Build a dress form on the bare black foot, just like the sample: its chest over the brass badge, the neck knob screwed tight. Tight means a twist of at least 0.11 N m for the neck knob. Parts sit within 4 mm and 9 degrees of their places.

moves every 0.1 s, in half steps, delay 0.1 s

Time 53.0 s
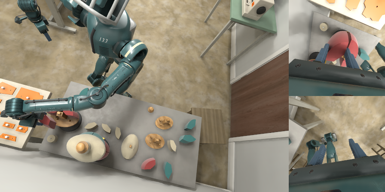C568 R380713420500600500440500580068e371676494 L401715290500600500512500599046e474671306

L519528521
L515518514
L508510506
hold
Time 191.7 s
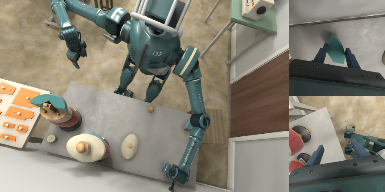C568 R442700371500600500534500594079e414661439 L578757220501600500416501554050e608692288

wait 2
L500488500
L500474503
L500462503500498500500
L501456504500496500500
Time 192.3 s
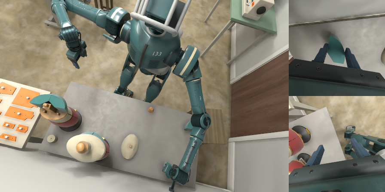C568 R442700371500600500534500594079e414661439 L578754220501600500416501554049e609691288

L500444508500490500500
L495432515500482500500
L487420530500464500500e530472503
L477414547501446501500
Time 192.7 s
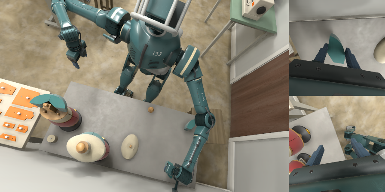C568 R442700371500600500534500594079e414661439 L577742222501600499412501547049e614688288

L476420557503432500500
L475430560503426500500
L475438560501426499500
L475442562500426500500
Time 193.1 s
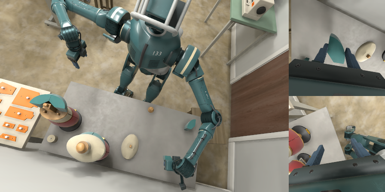C568 R442700371500600500534500594079e414661439 L572725233501600500400501501049e620684290

L475446560501428501500e517482504
L476448557503430500500e511466498
L479456548503440500500e511460498
L481466539501454501500e510464499
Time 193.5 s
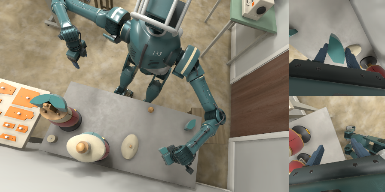C568 R442700371500600500534500594079e414661439 L566712247501600500416501445049e624677290

L486476526501468501500e504478499
L491486516501482499500
L495494507501492499500
hold
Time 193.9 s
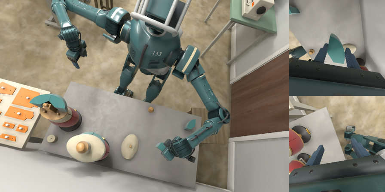C568 R442700371500600500534500594079e414661439 L564707252501600501429501429049e624674290

hold
L500500500
hold
B500498499
B500495498
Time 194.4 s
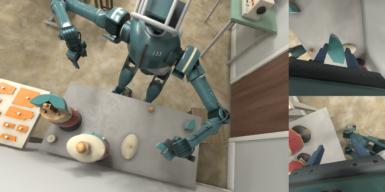C568 R441700371500600500534500594079e414661440 L563707253501600501430501429049e624674290

B500490496
B501486493
B501482491
B500479490
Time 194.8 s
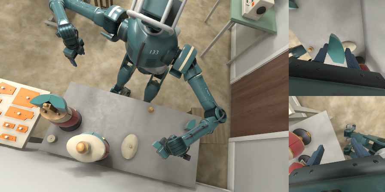C568 R437700375500600500536500593079e411661443 L557707254501600501429501430049e619674291

B500476489
B501473488
B501470486
B501467485
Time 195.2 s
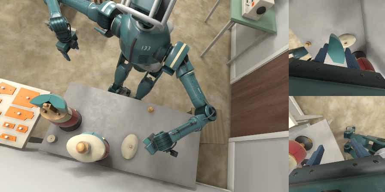C568 R425700385500600500540500592079e401661455 L540707260501600501426501433049e603674294

B501466484
B501464483
B500463482
B500462482
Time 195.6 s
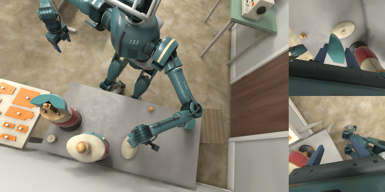C568 R411700398500600500544500590079e391661469 L519707267501600501423501437049e583674298

B501462482
B501461482
B501462482
B501464483
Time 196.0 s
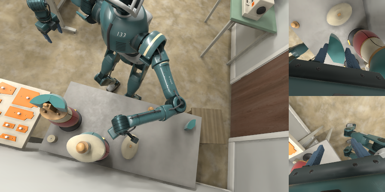C568 R398700411500600500549500587079e383661481 L500707276501600501420501440049e568674302

B501465484
B500467485
B500469485
B501471486
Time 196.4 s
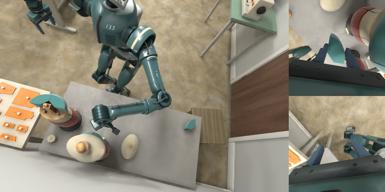C568 R385700426500600500553500585079e374661497 L481707285501600501417501444049e550674308

B501474488
B501477490
B500481491
B500485493
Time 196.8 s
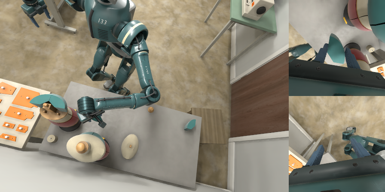C568 R376700437500600500556500583079e366661510 L466707293501600501415501448049e534674315

B500489494
B501492496
hold
hold
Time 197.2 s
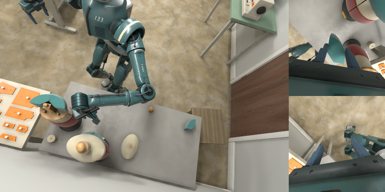C568 R373700441500600500557500582079e365661514 L461707296501600501414501449049e530674316

hold
hold
hold
L492488494500492500500e492488497
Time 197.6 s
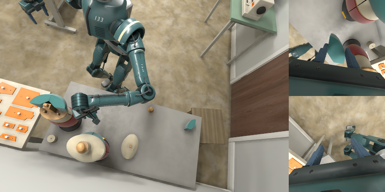C568 R373700441500600500557500582079e364661514 L461707295501600501414501449049e530674316

L484474485500482500500e481472493
L470454473500468500500e468458491
Re500500500 L457436464500452500500e447442491
L443418457500440500500e427422493
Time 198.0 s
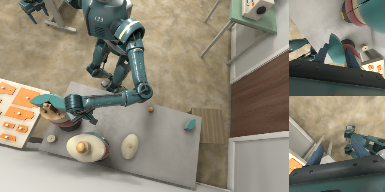C568 R373700441500600500557500582079e364661514 L457700291501600502425502434049e525669315

L433406455499432501500e415414501
L428412465497434500500e407420510
L426428480497442500500e406434517
L431454500497456500500
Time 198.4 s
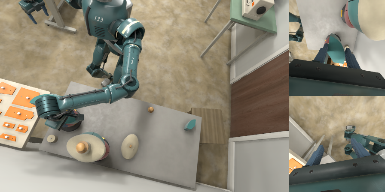C568 R373700441500600500557500582079e364661514 L440679282500600502469502405049e502649316

L439480519499466501500
L450506531500480500500
L461524535500490500500
L471526528
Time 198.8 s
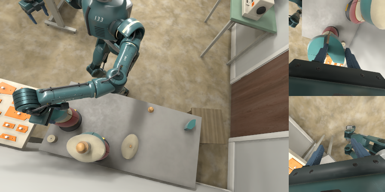C568 R373700441500600500557500582079e364661514 L430678287500600501486501401049e494647318

L482518519
L492510509
hold
hold
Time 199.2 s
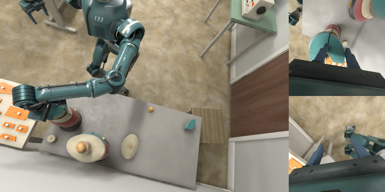C568 R373700441500600500557500582079e364661514 L427682291500600501487501401049e493649318

hold
L500500500
hold
L497502503
L497504505500498500500
L498508504
L500510500
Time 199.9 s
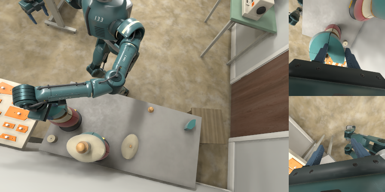C568 R373700441500600500557500582079e364661514 L426682291500600501487501401049e493650318

L500510500
L499510501
L500510500
L500510500
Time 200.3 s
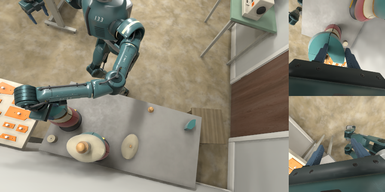C568 R373700441500600500557500582079e364661514 L426684291500600501488501401049e493651317

hold
L500500500500500500516
hold
hold
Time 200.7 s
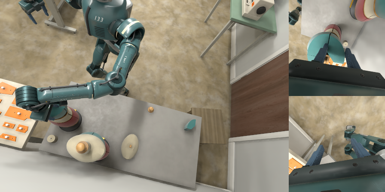C568 R373700441500600500557500582079e364661514 L426685291500600501488501401059e493651317

hold
hold
hold
L500488500
L501476501500502500514
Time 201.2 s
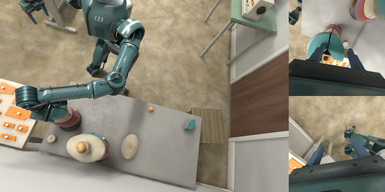C568 R373700441500600500557500582079e364661514 L426685291500600501488501401065e493651317

L507466502500506500500
L518466500500512500500e515478502
L539478495500524500500e541476498
L560500492500536500500e564492491
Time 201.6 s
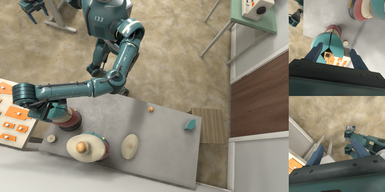C568 R373700441500600500557500582079e364661514 L429678291500600501481501402079e497646318

L581526489500550500500e586516485
L594548488500562500500e600532486
L598564487500566500500
L601572487501568499500
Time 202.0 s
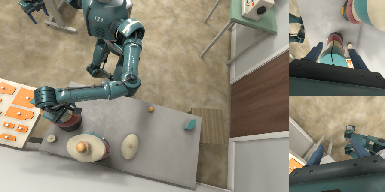C568 R373700441500600500557500582079e364661514 L447685289500600500444500417079e517652315

L601574487501568499500
L603574486500566500500
L600572483500566500500
L599570482501566499500
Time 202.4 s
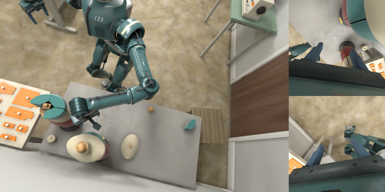C568 R373700441500600500557500582079e364661514 L466700287500600500414500450079e534659317

L593570476501564499500
L591572467500562500500
L589572461500560500500
L585572454500560500500
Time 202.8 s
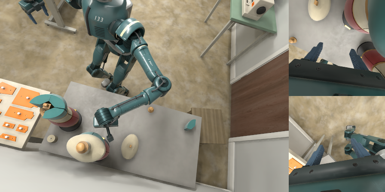C568 R373700441500600500557500582079e364661514 L487715281500600501400500496079e549665323

L575572446500558500500
L571574442499554499500
L567572440497552500500
L564566443499548501500
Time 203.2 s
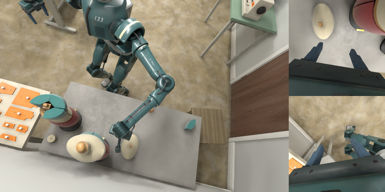C568 R373700441500600500557500582079e364661514 L507733269501600501409501542079e554669326

L555558451500540500500
L539544463499530499500
L526530475499522499500
L515516484499514501500
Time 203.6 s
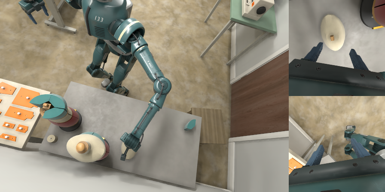C568 R373700441500600500557500582079e364661514 L517744260501600500423500564079e551671324

L506506492
L501502499
hold
L500500500
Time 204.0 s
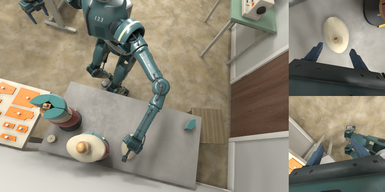C568 R373700441500600500557500582079e364661514 L519746258500600500427500569079e550672324

B500501501
B499503508
B498506520
B497510535
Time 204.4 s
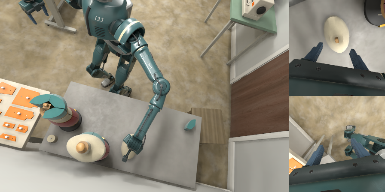C568 R374700440500600500556500583079e364661513 L521746258500600500427500568079e551672324

B496515548
B495518559
B494520567
B493522571
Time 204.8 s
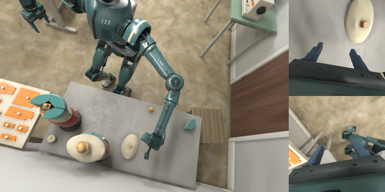C568 R380700423500600500545500590079e361661494 L551746263500600500418500557079e572672333

B493522572
B494521571
B494520567
B495518557
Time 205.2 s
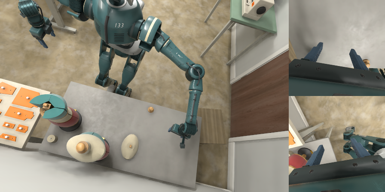C568 R398700395500600500522500598079e362661456 L602747281500600500407500536079e608672357

B496514547
B497510533
L497498500501500499500 B498506520
hold
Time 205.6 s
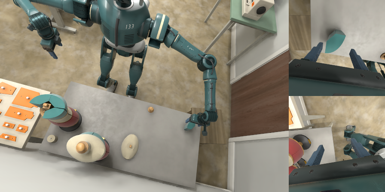C568 R409700383500600500509500600079e365661441 L626747296500600500403500524079e621672369

hold
hold
hold
hold
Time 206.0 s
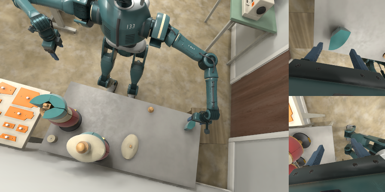C568 R409700382500600500508500600079e365661441 L627746296501600500403500523079e620672369

L499514496
L496528493
L497540494500502500500
L499542499
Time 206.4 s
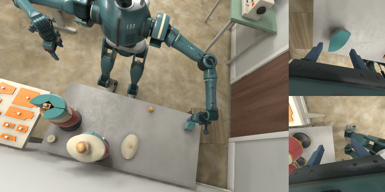C568 R410700382500600500508500600079e365661441 L627750295501600500403500523079e619674367

L500534500
L501520501
L500510500
hold
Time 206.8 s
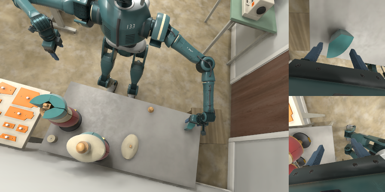C568 R410700382500600500508500600079e365661441 L627757296500600500403500524079e618676366

hold
L500500500500500500460
L500500500500500500460
L500500500500500500460
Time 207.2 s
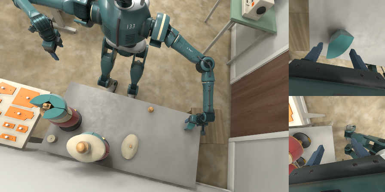C568 R410700382500600500508500600079e365661441 L627757296500600500403500524070e618676365

L500500500500500500468
hold
hold
hold
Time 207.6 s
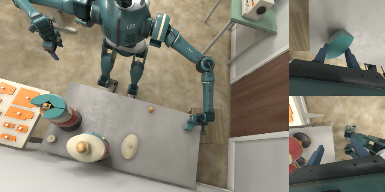C568 R410700382500600500508500600079e365661441 L627757296500600500403500524049e618676365

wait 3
L500484500
L500468500
L497454500500498500500
L493444501500494500500
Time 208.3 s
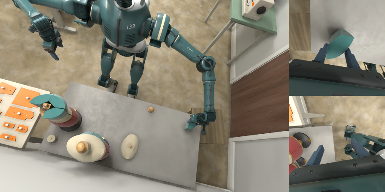C568 R410700382500600500508500600079e365661441 L627754296501600500403500524049e619675366

L479430503500486500500
L460418506500474500500
L433418509500456500500
L410422510501442501500
